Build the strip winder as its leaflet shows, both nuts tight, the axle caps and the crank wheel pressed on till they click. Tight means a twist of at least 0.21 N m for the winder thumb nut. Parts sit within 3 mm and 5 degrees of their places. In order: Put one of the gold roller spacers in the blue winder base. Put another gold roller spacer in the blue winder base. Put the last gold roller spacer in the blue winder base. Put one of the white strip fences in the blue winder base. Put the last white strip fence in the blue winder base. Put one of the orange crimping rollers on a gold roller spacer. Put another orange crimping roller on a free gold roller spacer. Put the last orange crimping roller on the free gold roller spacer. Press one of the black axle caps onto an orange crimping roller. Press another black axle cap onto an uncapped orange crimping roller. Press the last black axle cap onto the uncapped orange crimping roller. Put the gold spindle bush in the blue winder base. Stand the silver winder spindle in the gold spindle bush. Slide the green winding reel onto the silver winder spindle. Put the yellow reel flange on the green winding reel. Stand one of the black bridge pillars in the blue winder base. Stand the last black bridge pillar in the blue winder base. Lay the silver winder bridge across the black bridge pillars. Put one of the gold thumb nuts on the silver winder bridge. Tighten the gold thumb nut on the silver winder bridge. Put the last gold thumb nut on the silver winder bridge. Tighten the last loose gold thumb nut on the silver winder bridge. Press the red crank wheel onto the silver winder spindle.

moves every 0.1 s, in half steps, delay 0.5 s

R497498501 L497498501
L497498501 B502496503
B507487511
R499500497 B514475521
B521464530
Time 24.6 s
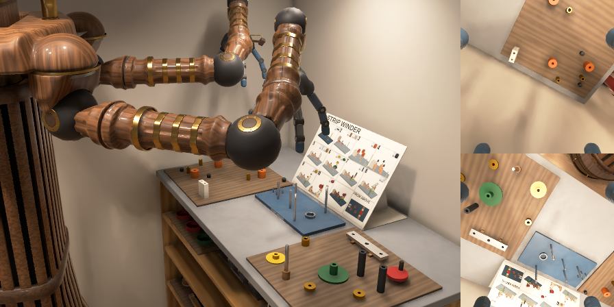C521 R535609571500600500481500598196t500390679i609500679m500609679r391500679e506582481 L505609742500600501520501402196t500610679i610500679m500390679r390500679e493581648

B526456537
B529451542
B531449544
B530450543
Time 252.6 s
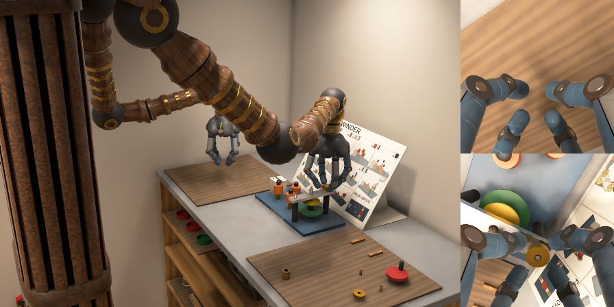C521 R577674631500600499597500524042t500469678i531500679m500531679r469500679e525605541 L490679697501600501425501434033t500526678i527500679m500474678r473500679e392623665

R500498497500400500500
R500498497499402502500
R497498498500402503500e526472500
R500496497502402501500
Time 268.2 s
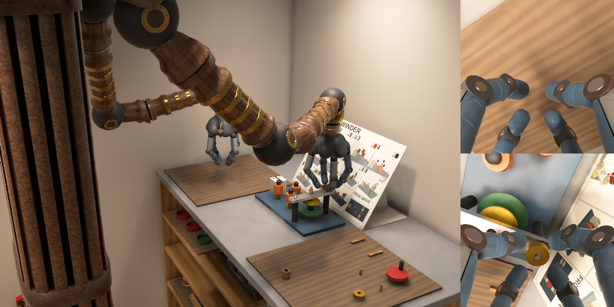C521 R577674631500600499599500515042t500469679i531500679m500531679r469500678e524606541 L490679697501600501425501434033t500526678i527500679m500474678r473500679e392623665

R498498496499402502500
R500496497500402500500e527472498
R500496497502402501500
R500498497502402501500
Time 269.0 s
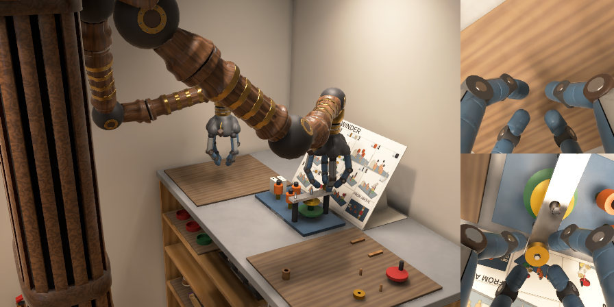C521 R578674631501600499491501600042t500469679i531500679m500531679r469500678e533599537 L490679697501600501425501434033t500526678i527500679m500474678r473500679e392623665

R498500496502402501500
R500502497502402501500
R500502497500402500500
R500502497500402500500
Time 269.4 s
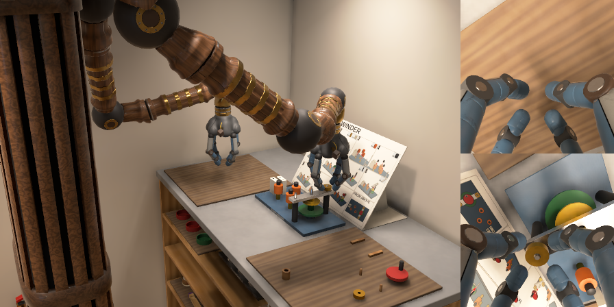C521 R578674632501600500424501565042t500469679i531500679m500531679r469500678e537595535 L490679697501600501425501434033t500526678i527500679m500474678r473500679e392623665

R498500496500402500500r499500500e519470505
R498502496502428501500t500505500i496500500m500495500r504500500
R501500496502468501500e511482506
Rt500505500i496500500m500495500r504500501
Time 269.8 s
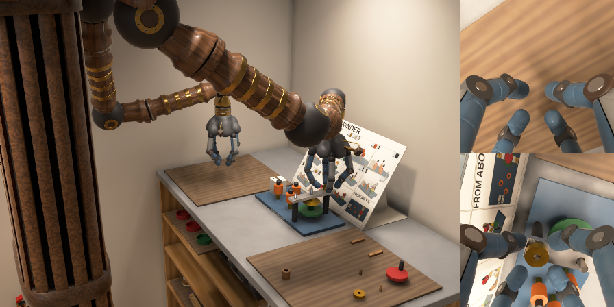C521 R578675632500600500400500496042t500469679i531500679m500531679r469500678e541591534 L490679697501600501425501434033t500526678i527500679m500474678r473500679e392623665

R500498497t500505500i495500500m500495500r504500500
Rm500496500r504500500
Rt500501500i498500500m500499500r502500500
R498498496500526500500t500504498i495500497m500494497r506500497
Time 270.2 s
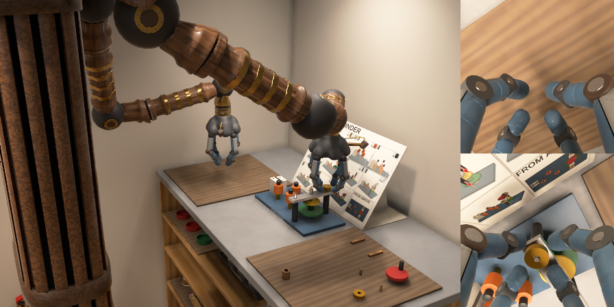C521 R577675632500600500425500434041t500470679i531500679m500530679r470500678e545586534 L490679697501600501425501434033t500526678i527500679m500474678r473500679e392623665

R498498496500568500500t500508495i490500494m500488493r511500494
R500498497500592500500t500507496i491500495m500490494r510500495
R500498497500598500500t500509496i490501495m499488494r512499494
R498496496500600500500t500512493i484501491m498482490r518498490
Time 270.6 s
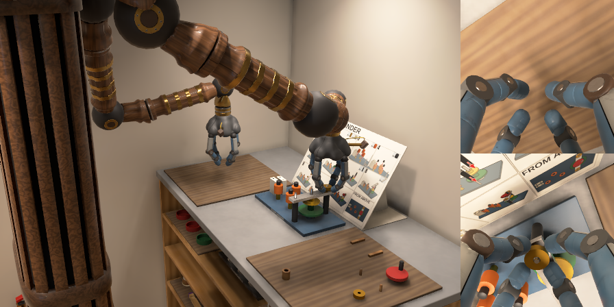C521 R577676632500600501427500432028t500476679i525500679m500524679r475500679e546585534 L490679697501600501425501434033t500526678i527500679m500474678r473500679e392623665

R498498496498600499500t500514492i482501490m498479488r520498489e486514512
R497498498498598499500t500513493i483501491m498480489
R498496496500598500500r519497489
R498496496500598500500
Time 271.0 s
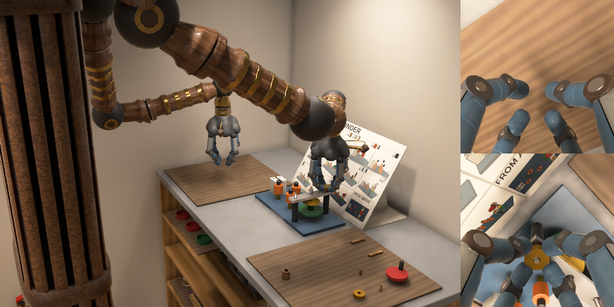C521 R577676632500600500405500468025t500478678i522499677m501522678r477501677e543588534 L490679697501600501425501434033t500526678i527500679m500474678r473500679e392623665

R500498497498598499500m498481489r518497490e484510513
R500498497498600499500
R500496497500600500500
R500498497500598500500t500512493i484501491m497482490
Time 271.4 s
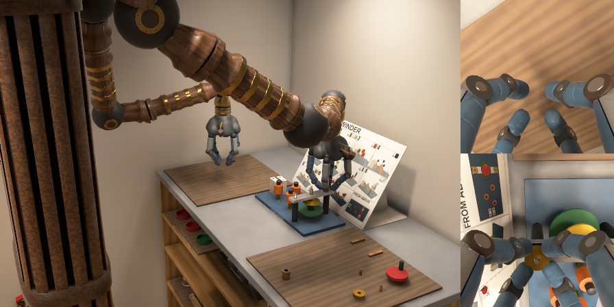C521 R578676632500600500409500542023t500479677i521500676m501522677r478501677e540592535 L490679697501600501425501434033t500526678i527500679m500474678r473500679e392623665

R498498496501598498500
R498496496500598497500i485501492r517497491e484510513
R498498496500598500500
R498498496500600500500i484501491
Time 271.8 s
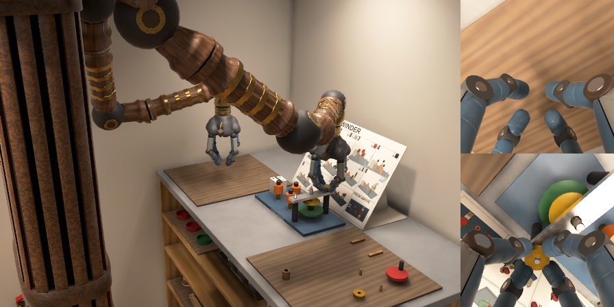C521 R578676632500600499463501593024t500478678i521500677m501521677r478501677e536597536 L490679697501600501425501434033t500526678i527500679m500474678r473500679e392623665

R498498496500600500500
R499498494500598500500
R498498496498584499500e489502514
R498498496498564499500
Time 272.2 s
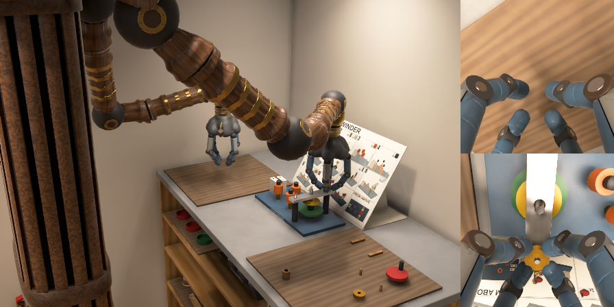C521 R577676631500600499537500593024t500479677i521500677m501522677r478501677e531601537 L490679697501600501425501434033t500526678i527500679m500474678r473500679e392623665

R498498496500554500500
R498498496500552500500
R498498496500552500500
R498498496500550500500
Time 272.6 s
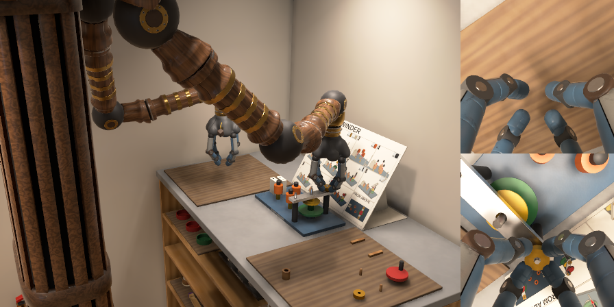C521 R577676631499600500591501542024t500478677i521500677m500522677r478500677e526604540 L490679697501600501425501434033t500526678i527500679m500474678r473500679e392623665

R498496496500550500500
R498496496500552500500
R498498496500552497500
R498498496500550497500e497498507
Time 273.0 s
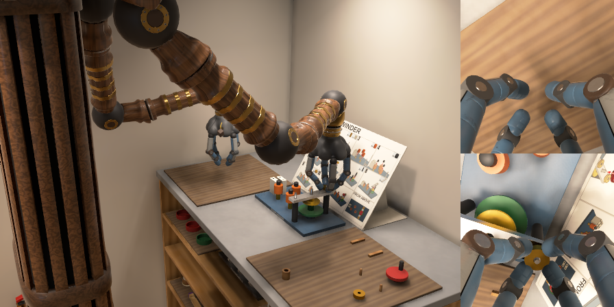C521 R577676631499600500600501497024t500478677i521500677m501521677r478500677e524605541 L490679697501600501425501434033t500526678i527500679m500474678r473500679e392623665

R498496496500550500500
R498496496500552500500t500513493m495482490r517496490
R498498496500552500500
R498498496500552500500
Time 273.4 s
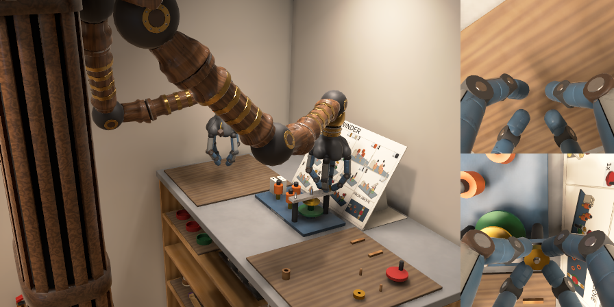C521 R577676632499600500591501459023t500478678i521499677m501521677r478500677e522607543 L490679697501600501425501434033t500526678i527500679m500474678r473500679e392623665

R498496496500536500500
Ri483505491r517495491
R498498496500504500500
hold
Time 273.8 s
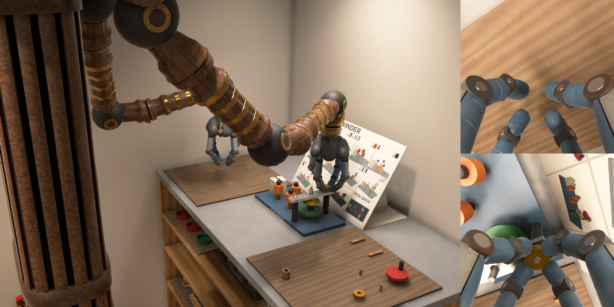C521 R577676632499600500568501427023t500478678i521498677m501521677r479501677e520608544 L490679697501600501425501434033t500526678i527500679m500474678r473500679e392623665

Ri484507491m494483491r516494491
R498498499500516500500
R498498499498538499500
R498498496500550500500m494483491r516493491
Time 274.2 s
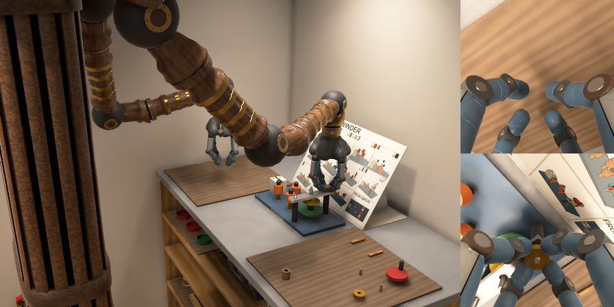C521 R577676632499600500547501412023t500478678i522497677m501521677r479501677e518608545 L490679697501600501425501434033t500526678i527500679m500474678r473500679e392623665

R498498496501552498500
R500498497500552500500e498498509
R500498497500552500500i484507491m493484491r515492491
R500498497500538500500
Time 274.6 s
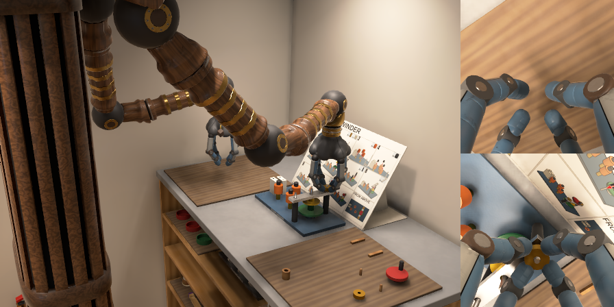C521 R577676632499600500543501410023t500478678i522498677m501521677r479501677e518608545 L490679697501600501425501434033t500526678i527500679m500474678r473500679e392623665

R500498497500518500500i484509491m491483490r515491491
hold
Ri485510491m490483490r518489490
Rt501512493i486504492m496485491r517495491
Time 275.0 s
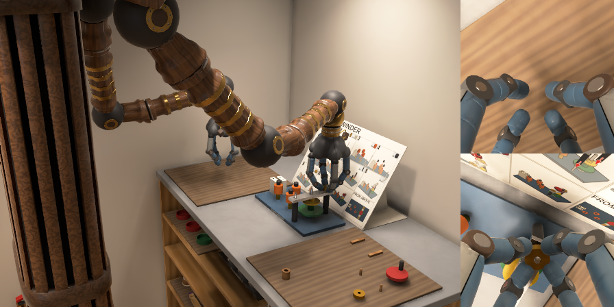C521 R577676632499600500506500400024t500478678i522497677m502521678r479501677e516609547 L490679697501600501425501434033t500526678i527500679m500474678r473500679e392623665

R497496498t500506497i494501497m496493496r508496496
Rt500501500i501496501m500501501r499500500
R497496498t500499500i502496501m500502501
R497496498i502496500m500502500r498499500
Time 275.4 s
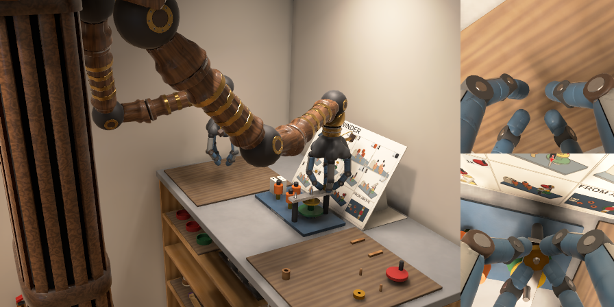C521 R577676632499600500490500401024t500478678i521497676m502521677r477502677e515609547 L490679697501600501425501434033t500526678i527500679m500474678r473500679e392623665

R497496498t500499499i502497499m499502499r498499500
R500494497t500497499i503498499m499504499r496500500
R500494497500476500500t500494500i506500501m498508501r495499501
R500494497500444500500i507502502
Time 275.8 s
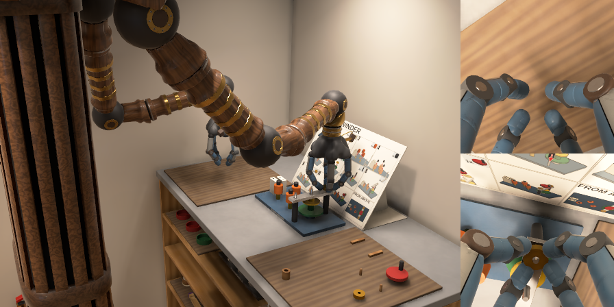C521 R577676632499600500489500401025t500476678i521501676m503521677r477502677e515609547 L490679697501600501425501434033t500526678i527500679m500474678r473500679e392623665

R500494497501426498500t500497501i504502502r497499501
R501494496501422498500m499502501r498499501e522488492
R498496496500422500500i501501500
R500498497500422500500i501501500
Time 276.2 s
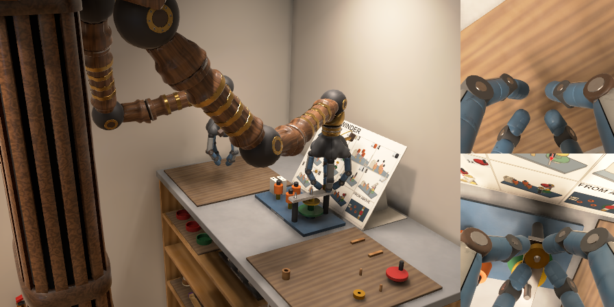C521 R577676632499600500489500401030t500474678i525497676m502524677r474502678e515609547 L490679697501600501425501434033t500526678i527500679m500474678r473500679e392623665

R497502498502422501500
R500504497502424501500t500501500i500500501m500499500r501500500
R500502497500446500500t500505500i496500501m500495500r505500500
R500500497500478500500
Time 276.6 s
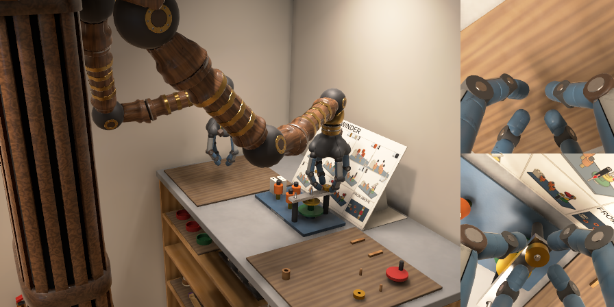C521 R576675632500600500539500408042t500469679i531499678m501531679r470501679e518609545 L490679697501600501425501434033t500526678i527500679m500474678r473500679e392623665

R498500496t500505500i494500500m500494500r506500500
Rt500505500i494500499m500494500r505500500
Rt500504498i492500497m500493497r507500497
R500498497t500501500i499500500m500498500r501500500
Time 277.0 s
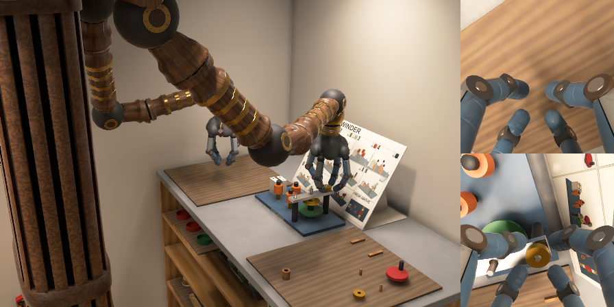C521 R576675632500600500584500445042t500469679i531500679m500531679r470500679e521607543 L490679697501600501425501434033t500526678i527500679m500474678r473500679e392623665

R500498497500516500500t500503499i496500498m500495498r504500498
R500496497500538500500t500506497i492500496m500491496r509500496e504494508
R498498496500550500500t500510495i486500493m499486493r515500493
R500498497500552500500r514498493
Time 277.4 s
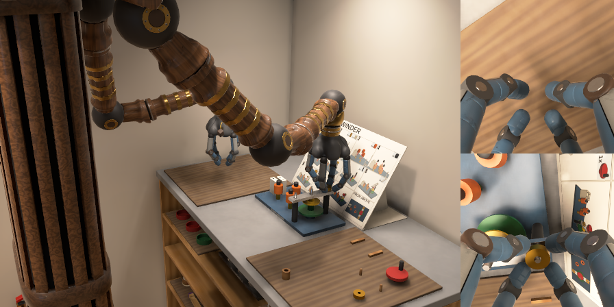C521 R576676632500600500589500454030t500476679i526500679m500525679r476500679e521607543 L490679697501600501425501434033t500526678i527500679m500474678r473500679e392623665

R500498497500552500500i488502494m498489494r512497494
R500496497500552500500t500508496i490504495m496490495r511495494
R498496496500552500500i491506496r511494495
R498498496501552498500t500507497i491507496m493491496r510493495
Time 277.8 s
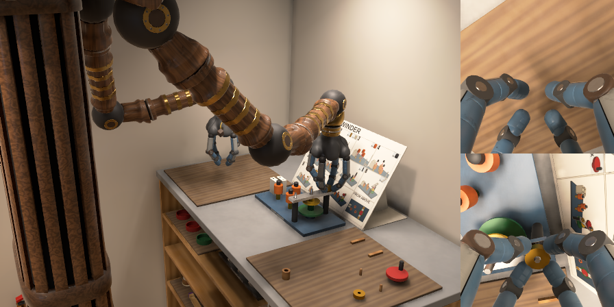C521 R577676632499600500582500442026t500477679i524499678m501523679r477501679e521607543 L490679697501600501425501434033t500526678i527500679m500474678r473500679e392623665

R498498496500554497500i491508496r510492495
R497498498500554500500m491492496r511490495
R498498499500552500500i492503496m496493497r509490495
R500500497500552500500t500507497i493503496m497494497r508494496
